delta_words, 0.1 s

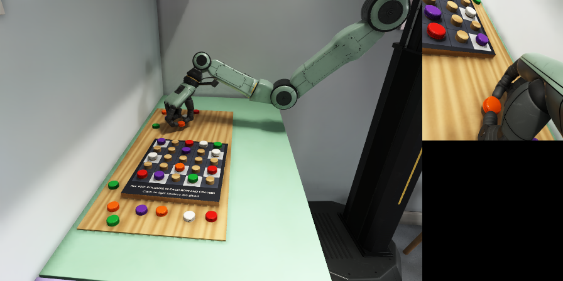R -119 501 1036, 0 100 0, -78 0 -62, 13, tips 22 33 129, 24 78 131, 8 53 81, -13 50 71. Base. Camera 527, 0 48 88, 100 -1 0

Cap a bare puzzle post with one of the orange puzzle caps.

R up 2 near 2 close 4t500502499i501496499m500500500r500500500 B500500500
